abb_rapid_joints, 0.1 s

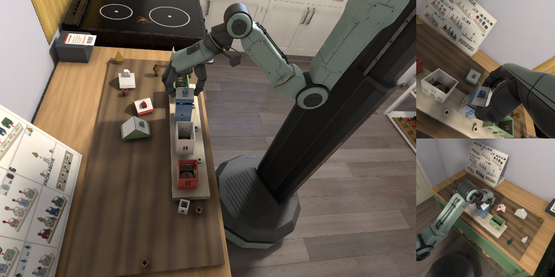R joints 33 -3 131 6 -92 -8, 462 -197 166, 1 0 -100, 92 -39 1, 53, tips 20 19 149, 31 92 150, 8 92 150, -13 52 68. Torso joints 755. Base. Camera 765 324 695, -41 -47 -78, -86 49 15
MoveAbsJ [32.9,-2.7,131.3,6.3,-91.7,-7.5], vmax, fine, tool0;
g_MoveTo 53.4;
Set_thumb [19.9,19.3,148.8];
Set_index [30.8,91.7,150.2];
Set_middle [8.4,91.9,150.0];
Set_ring [-13.3,51.6,67.8];
Set_torso [755.0];
Set_base [0.0,0.0,0.0];

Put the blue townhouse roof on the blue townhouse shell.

MoveAbsJ [32.8,-3.0,131.2,6.1,-91.0,-7.4], vmax, fine, tool0;
g_MoveTo 38.6;
Set_thumb [20.6,30.0,147.7];
Set_index [29.8,86.4,148.9];
Set_middle [8.2,86.4,148.9];
Set_ring [-13.3,50.7,68.3];
